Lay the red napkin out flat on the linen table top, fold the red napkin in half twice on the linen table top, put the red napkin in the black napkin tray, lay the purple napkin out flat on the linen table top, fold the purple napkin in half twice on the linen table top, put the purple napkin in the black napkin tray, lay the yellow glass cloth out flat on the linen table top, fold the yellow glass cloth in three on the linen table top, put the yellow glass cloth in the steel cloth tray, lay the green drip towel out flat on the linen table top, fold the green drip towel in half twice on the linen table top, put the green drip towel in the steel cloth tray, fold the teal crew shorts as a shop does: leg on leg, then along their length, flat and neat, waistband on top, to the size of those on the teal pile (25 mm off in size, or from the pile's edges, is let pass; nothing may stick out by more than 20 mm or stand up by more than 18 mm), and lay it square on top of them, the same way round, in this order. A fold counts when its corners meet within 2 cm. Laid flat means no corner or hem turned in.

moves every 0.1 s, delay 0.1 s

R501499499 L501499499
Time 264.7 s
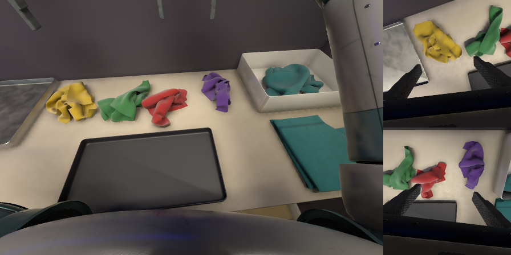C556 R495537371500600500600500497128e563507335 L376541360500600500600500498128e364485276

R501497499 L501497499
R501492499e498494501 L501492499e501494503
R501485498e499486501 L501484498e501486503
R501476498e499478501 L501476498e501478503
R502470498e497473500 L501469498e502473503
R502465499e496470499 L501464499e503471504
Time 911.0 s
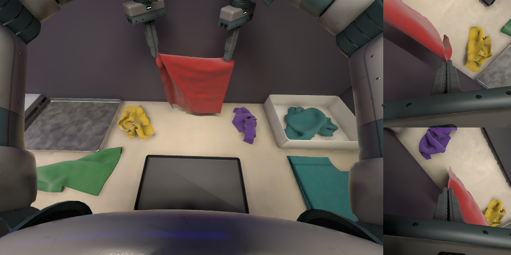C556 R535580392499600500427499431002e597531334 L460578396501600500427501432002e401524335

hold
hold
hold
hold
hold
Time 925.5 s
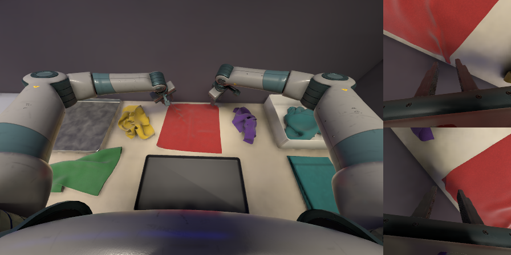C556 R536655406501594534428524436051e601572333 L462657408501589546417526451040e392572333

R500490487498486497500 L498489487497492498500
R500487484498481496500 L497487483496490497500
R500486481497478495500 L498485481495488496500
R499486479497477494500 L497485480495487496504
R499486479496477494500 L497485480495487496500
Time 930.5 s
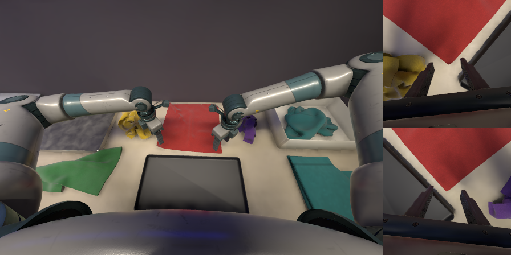C556 R535654331500600500578500562067e614555329 L455654340500600500565499424066e373582318

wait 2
R501509499500499500500 L501509498
R502520499500498500503 L501520497500500500503
R503533498500495500500 L500533496
R503539498500494500495 L500539496
R502535498500495500500 L500535496501500500496
R501527498 L500526497e504511498
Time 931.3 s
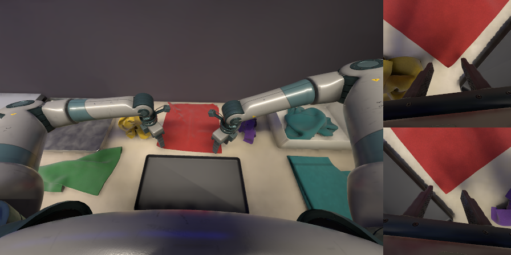C556 R535663331500600500576500565068e613561329 L455663340500600499565499424069e374586316

R500517499 L500516498
R500510499 L501509499
R500505500 L501504499500500500500
hold
L500502499
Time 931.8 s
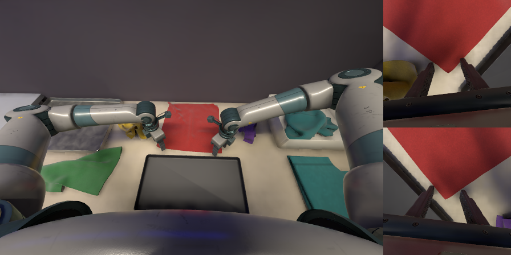C556 R535670331500600500574500567064e612567329 L455670339500600500565500424065e374589316

hold
hold
R500501499500500500490 L500502499500500500490
R501501499500500500490 L500502499500500500490
R501501498
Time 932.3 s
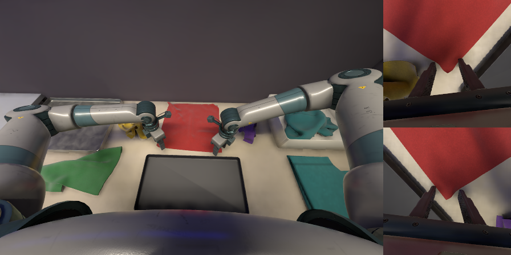C556 R535670331500600500574500567055e612567329 L455670340500600500565500424055e374589316

hold
R501501499500500500490 L500502498499500501490
R500501499500500500490 L500502499499500501490
R501501500500500499493 L500502499499500501492
R501501499 L499502498500500500500
R501501499500500499491 L499502498500500500492
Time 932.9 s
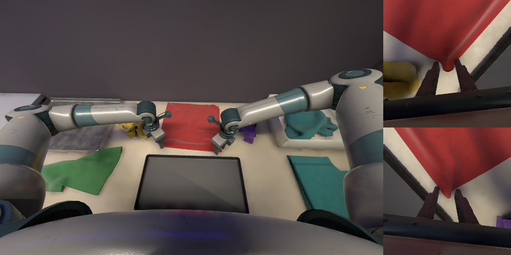C556 R535670331499600500574500567039e612567329 L455670340500600500565500424038e375589316

hold
R501501499500500500492 L499502499500500501490
L499502498500500501490
R502501499500500500491 L498502499500500501492
R501501499 L499502499
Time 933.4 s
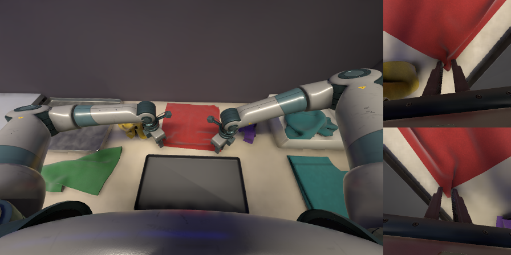C556 R535670331499600500574500568023e612567329 L455670340500600500565500424022e375589316

R501501499500500499494 L498502499499500500493
R502501499
R502501499500500499495 L498502499500500501495
R501501499 L499502499500500501500
hold
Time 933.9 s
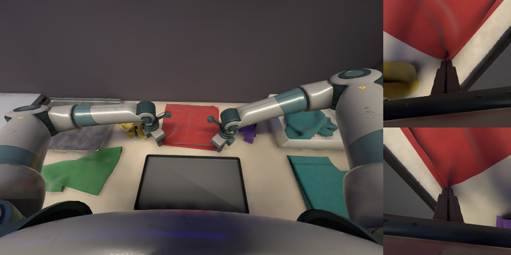C556 R535670331500600501574500568002e612567329 L455670340501600500565499424002e374589316

R501501499 L498502499
hold
hold
R501501500
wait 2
R502492503498503500500 L500493498499497501500
R503481506497505500500 L502483495497493501500
R504465509495508500500 L504466493495488501500
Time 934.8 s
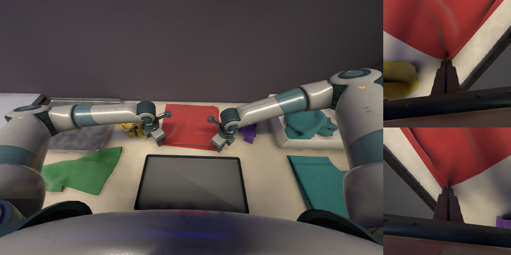C556 R535670331500600500574500567002e612566329 L455670339500600500565499424002e374589316

R504453509494511499500 L505453491494484501500
R503445506493514499500e505463500 L504445491493481502500
R502442502491518498500 L502442492491479503500
R500442498490520497500 L501443494490478504500
R500443495490521496500 L500443495490478505500
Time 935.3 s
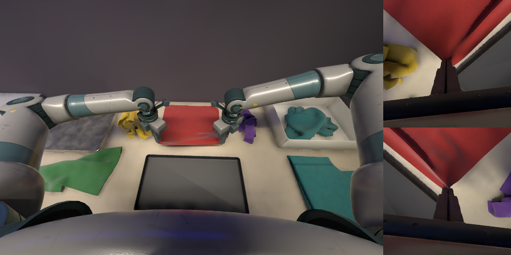C556 R537652335500600492584505554002e615554328 L457653336500600492581495441002e375583319

R499443494490521496500 L500443496490479505500
R499443494490521496500e500468498 L500443495490479505500e506470513
R499442493490521496500 L500442495490479504500
R499441493490521496500 L500442494490479504500e503461510
R500441492491519496500 L499441494491481505500e502455509
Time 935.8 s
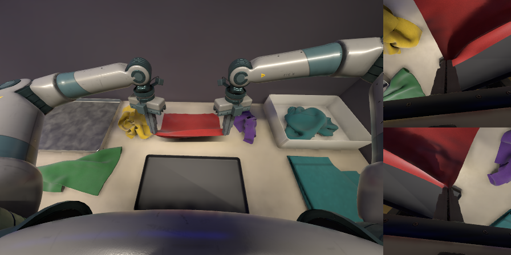C556 R536629333500598478597505525002e615541327 L457629335498597477595495469002e377571324

R500440492492517496500 L499440492492484505500e502447508
R500440490492515496500 L500439490493486505500e502446506
R500439488492514495500 L500439487493486505500
R500439484492514495500 L500440484493485506500
R500441480492514495500e498468491 L500442480492486506500e503457499
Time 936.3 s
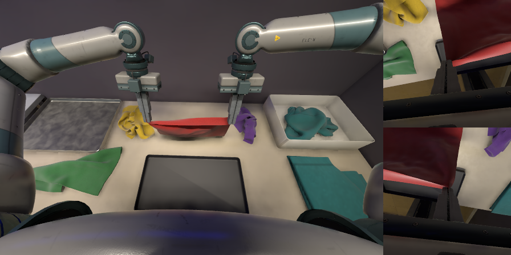C556 R536605330499594467600501500002e616528324 L456605332499594467600499493002e377551327

R500446472493512495500 L500446473493488505500e500454495
R499451464495509496500 L500451464495490504500
R499460455497506497500 L499460455497493503500
R498468451498505498500e507479486 L498467450498495502500
R498478455 L498477454498497501500
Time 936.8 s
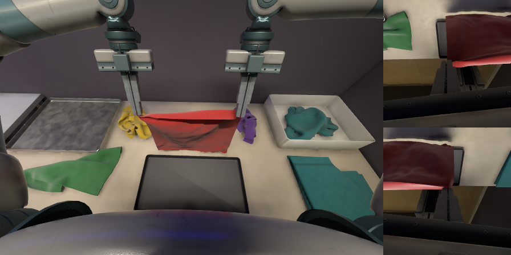C556 R536582318499592460599494485002e617514319 L456583320499591459599506510002e376533324

R499486463498502499500 L498485462498498501500
R499492476498501500500 L498492476
R500497488
hold
hold
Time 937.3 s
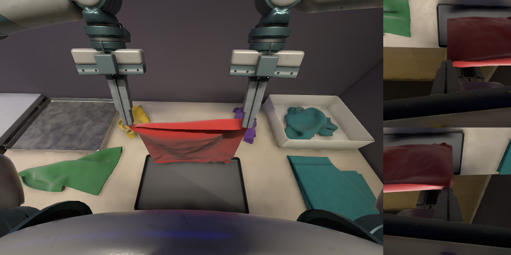C556 R536577305499591458598493482002e619510316 L456577307499591457599507513002e374529322

hold
hold
hold
hold
hold
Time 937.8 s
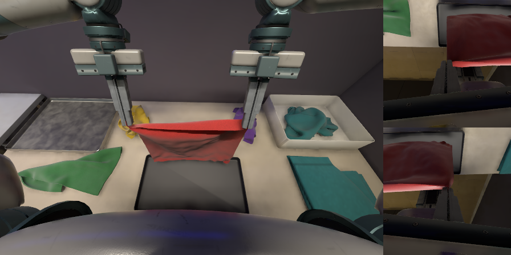C556 R536577305499591458598493482002e619510316 L456577307499590457599507513002e374529321

hold
hold
hold
hold
hold
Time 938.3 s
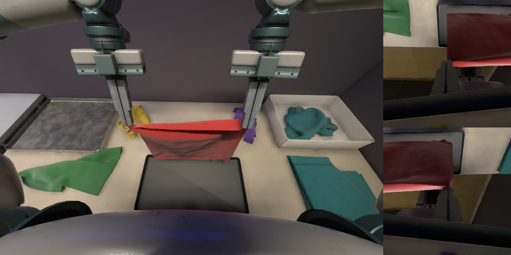C556 R536577305499591458598493482002e619510315 L456577307499590457599507513002e374529321

hold
hold
hold
hold
hold
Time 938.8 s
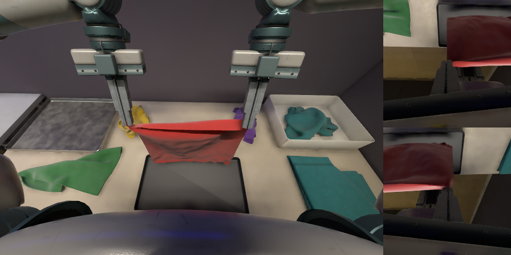C556 R536577305499591458598493482002e619510315 L456577307499590457599507513002e374529321

hold
hold
hold
hold
hold
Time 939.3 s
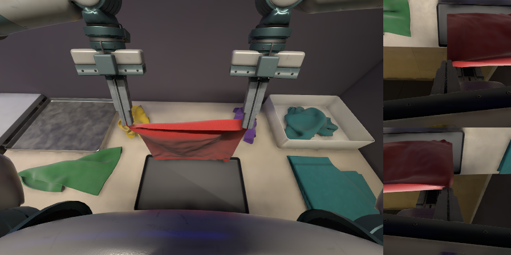C556 R536577305499591458598493482002e619510315 L456577307499590457599507513002e374529321

hold
hold
hold
hold
hold
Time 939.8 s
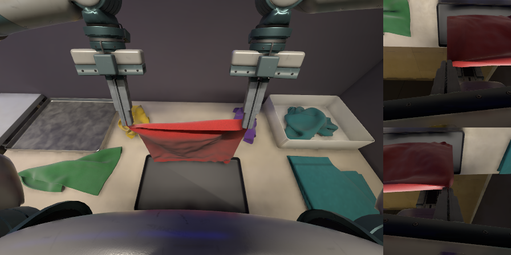C556 R536577305499591458598493482002e619510315 L456577307499590457599507513002e374529321

hold
hold
hold
hold
hold
R500506501e498502502 L501507501
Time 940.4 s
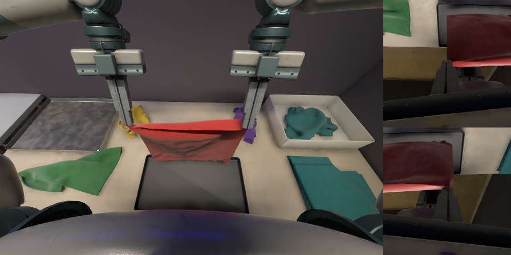C556 R536577305499591458598493482002e619510315 L456577307499590457599507513002e374529321

R500515504 L501515504
R501526510 L501526510
R501533517 L501532517
R501534525e496521513 L501533525
R502532531 L502531531
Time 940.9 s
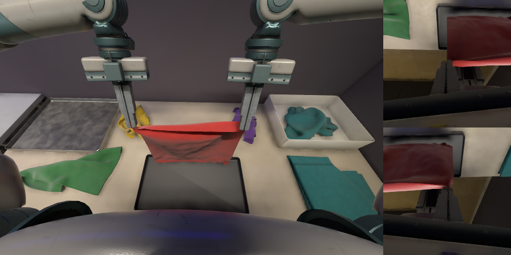C556 R536584308499590457598493482002e619514318 L456584310499590457599507513002e374533323

R502527535 L502527536
R502525537 L502524538
R502522539503500500500 L502522541503500500500
R502521541504500499500e490513511 L501521542504500500500e511509508
R502520542505500499500 L501520542505500500500
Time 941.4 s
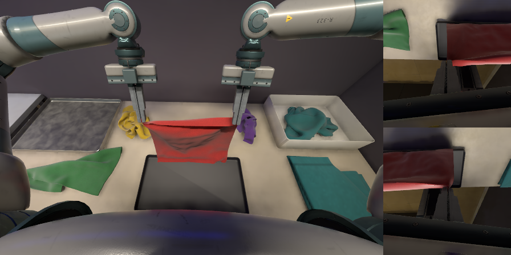C556 R536596322499590457598493482002e616522323 L457596325499590457599507513002e377542326

R501521543505500500500 L501520542505500500500
R501523542505499500500e488513511 L502522541505501500500
R502524541506498501500 L502525540506502499500
R502526539506497501500 L501527539506503499500
R501528537506497501500 L501529537506503499500
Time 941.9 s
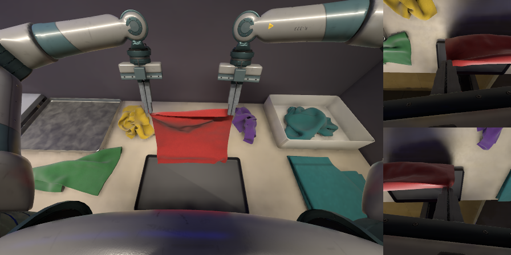C556 R537605340499593463598494482002e612527327 L457605342499592462599506512002e382545329

R501529536507496501500 L501529537507504498500
R501530537507495501500e487516510 L501530537507505498500
R501529538508493502500 L500530538508507498500
R501529538508492502500 L501530538508508498500
R501529539509492502500 L501529538509509497500e512512506
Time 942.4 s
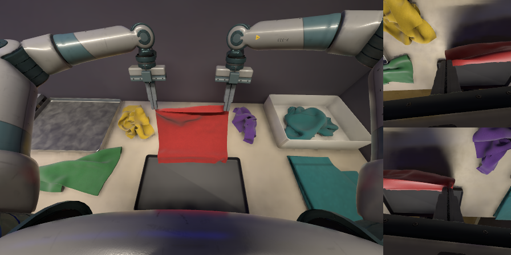C556 R537617356499596470599497488002e607534331 L457617358499595470600503506002e386551332

R502529538509492502500 L502528538509509497500
R501528539509491502500 L502528538509509498500
R502528538508491501500 L502528537509508498500
R502524533507492501500 L502524533507507498500
R501518526506494501500 L501518526506506499500
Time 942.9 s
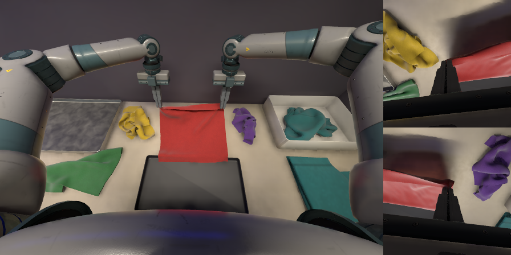C556 R537631372499598481600501500002e603543334 L458631374499598480600500494002e391558335

R501510515 L500510516
L500504507
R500500501
hold
hold
